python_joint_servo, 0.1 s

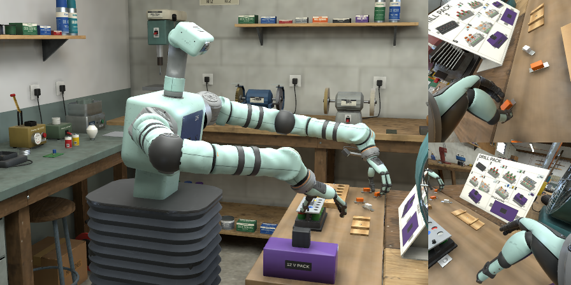R joints 64 77 -60 100 -95 42 -159, 559 -234 98, -9 50 -86, 99 17 0, 81, tips 13 -10 103, 18 89 104, 3 90 105. L joints 72 49 -57 46 117 -62 -20, 683 289 26, 0 0 -100, -77 64 0, 28, tips 13 -19 104, 18 -60 105, 4 -59 106. Torso joints 231. Base. Camera 727 -1658 542, -31 93 -18, 95 31 0
right.servo_j([1.114, 1.351, -1.042, 1.741, -1.654, 0.741, -2.769])
right.gripper.move(0.081)
right.move_thumb(0.013, -0.010, 0.103)
right.move_index(0.018, 0.089, 0.104)
right.move_middle(0.003, 0.090, 0.105)
left.servo_j([1.261, 0.847, -0.995, 0.811, 2.040, -1.089, -0.357])
left.gripper.move(0.028)
left.move_thumb(0.013, -0.019, 0.104)
left.move_index(0.018, -0.060, 0.105)
left.move_middle(0.004, -0.059, 0.106)
torso.move(0.231)
base.move(0.000, 0.000, 0.000)

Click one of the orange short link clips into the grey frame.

left.servo_j([1.254, 0.838, -0.992, 0.800, 2.035, -1.080, -0.369])
left.gripper.move(0.026)
left.move_thumb(0.013, -0.020, 0.104)
left.move_index(0.018, -0.058, 0.105)
left.move_middle(0.004, -0.058, 0.105)
